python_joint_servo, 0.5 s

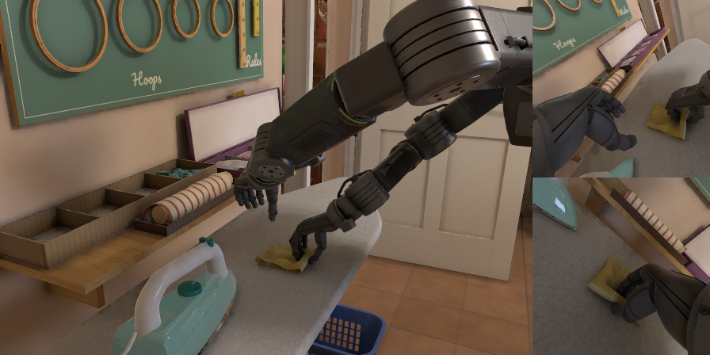R joints 47 -12 -93 65 4 -72 91, 462 189 892, 12 6 -99, 99 6 13, 16, tips 14 29 103, 17 56 104, 3 58 105, -10 57 102, -23 58 92. L joints 115 74 -145 102 -32 18 126, 493 314 1046, 6 -29 -96, -83 52 -20, 40, tips 13 -13 104, 18 -65 105, 3 -65 106, -11 -66 102, -23 -68 92. Torso joints 866. Base. Camera 79 1016 1366, 48 -82 -30, -86 -50 0
right.servo_j([0.825, -0.213, -1.623, 1.136, 0.063, -1.265, 1.597])
right.gripper.move(0.016)
right.move_thumb(0.014, 0.029, 0.103)
right.move_index(0.017, 0.056, 0.104)
right.move_middle(0.003, 0.058, 0.105)
right.move_ring(-0.010, 0.057, 0.102)
right.move_little(-0.023, 0.058, 0.092)
left.servo_j([1.999, 1.292, -2.530, 1.783, -0.557, 0.312, 2.202])
left.gripper.move(0.040)
left.move_thumb(0.013, -0.013, 0.104)
left.move_index(0.018, -0.065, 0.105)
left.move_middle(0.003, -0.065, 0.106)
left.move_ring(-0.011, -0.066, 0.102)
left.move_little(-0.023, -0.068, 0.092)
torso.move(0.866)
base.move(0.000, 0.000, 0.000)

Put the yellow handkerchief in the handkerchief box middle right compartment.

right.servo_j([0.841, -0.224, -1.578, 1.094, 0.146, -1.240, 1.529])
right.gripper.move(0.000)
right.move_thumb(0.014, 0.043, 0.098)
right.move_index(0.017, 0.048, 0.103)
right.move_middle(0.004, 0.053, 0.104)
right.move_ring(-0.010, 0.052, 0.102)
right.move_little(-0.023, 0.053, 0.092)
left.servo_j([1.997, 1.292, -2.528, 1.782, -0.556, 0.313, 2.201])
left.move_thumb(0.013, -0.012, 0.104)
left.move_index(0.018, -0.066, 0.105)
